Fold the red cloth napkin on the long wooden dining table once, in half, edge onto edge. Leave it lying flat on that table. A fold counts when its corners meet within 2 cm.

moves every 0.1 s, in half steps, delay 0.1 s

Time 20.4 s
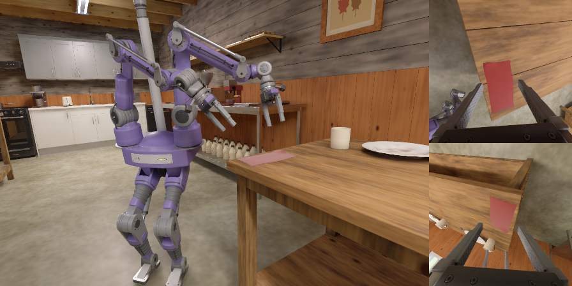C512 R515535476564577500459534585080e399448533 L569536502515594469541466415080e466440530

hold
hold
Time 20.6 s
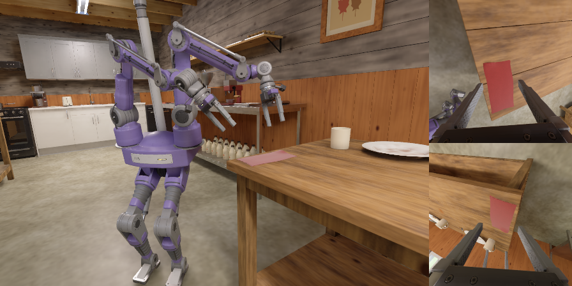C512 R515535476564577500459534585080e399448533 L569536502515594469541466415080e466440530

done
